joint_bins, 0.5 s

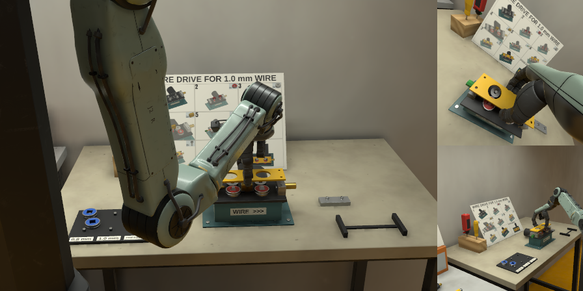R joints -13 2 112 22 -84 -35, 509 195 122, 0 0 -100, 62 78 0, 53, tips 20 19 149, 30 91 150, 8 91 150, -13 51 67. Torso joints 789. Base. Camera -250 -601 699, 59 70 -42, 76 -65 -1

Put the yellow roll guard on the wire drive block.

133 127 122 136 133 122 84 128 128 128 128 128 128 128 128 128 128 128 128 128 128 128 128
